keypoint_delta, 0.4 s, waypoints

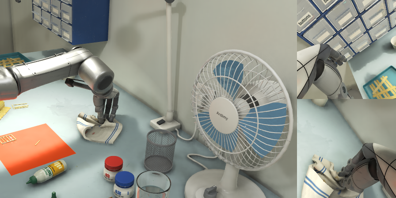R -94 596 1039, 0 100 3, 25 -2 97, 0, tips 16 38 135, 27 53 135, 9 55 136, -11 51 132. L -572 347 1516, 0 100 0, -79 0 -61, 104, tips 9 10 133, 25 -112 135, 7 -113 135, -11 -113 131. Camera 618, 4 44 90, 100 -9 0

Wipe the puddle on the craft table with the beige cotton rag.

R497500502500501500500501500t505540481i492478488m497486492r500500500 L499500500501500501501500501
